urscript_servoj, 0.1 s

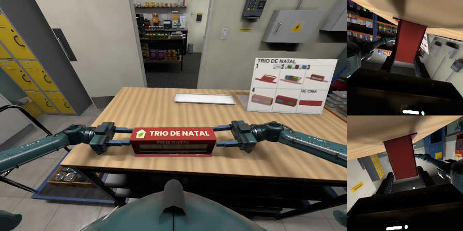R joints 53 69 -77 100 -13 58 -108, 404 -171 82, 0 99 -12, -100 0 0, 63. L joints 44 68 -68 98 -13 60 -110, 403 176 80, 0 -100 -6, 100 0 0, 48. Torso joints 412. Base. Head 0 41. Camera 113 0 447, 75 0 -66, 0 -100 0
servoj([0.9166, 1.2003, -1.3384, 1.7376, -0.2313, 1.0063, -1.8901]) # right
rq_move(108) # right
servoj([0.7653, 1.1814, -1.1888, 1.7081, -0.2204, 1.0512, -1.9157]) # left
rq_move(143) # left
set_torso([0.412])
set_base([0.000, 0.000, 0.0000])
set_head([-0.0007, 0.7212])

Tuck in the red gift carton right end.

servoj([0.9169, 1.1993, -1.3385, 1.7386, -0.2322, 1.0047, -1.8894]) # right
rq_move(87) # right
set_base([0.000, 0.000, 0.0001])
